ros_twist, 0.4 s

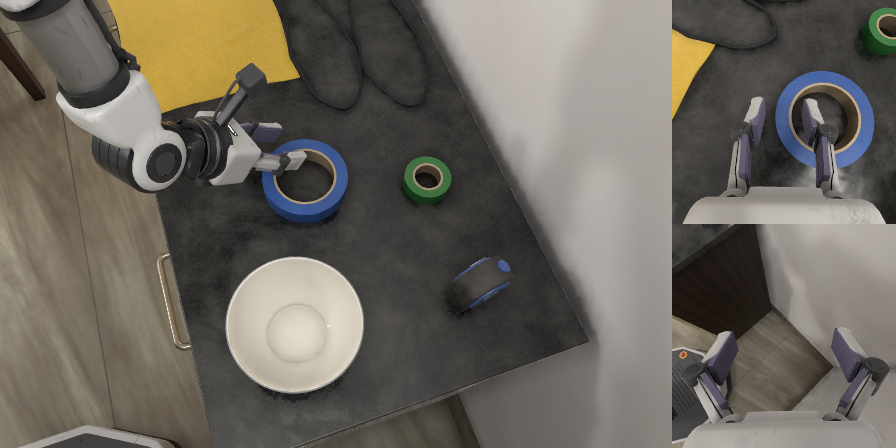R 615 -317 202, 51 54 -67, 75 -66 4, 96. L 572 433 40, 69 25 -68, 34 -94 0, 40. Camera 500 63 644, 16 37 -92, 95 -32 3

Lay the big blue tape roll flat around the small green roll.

right_twist: {linear: {x: 0.000, y: 0.000, z: 0.000}, angular: {x: 0.00, y: 0.00, z: 0.00}}
right_gripper: {position: 0.096}
left_twist: {linear: {x: -0.001, y: -0.001, z: -0.003}, angular: {x: 0.00, y: 0.00, z: 0.00}}
left_gripper: {position: 0.040}
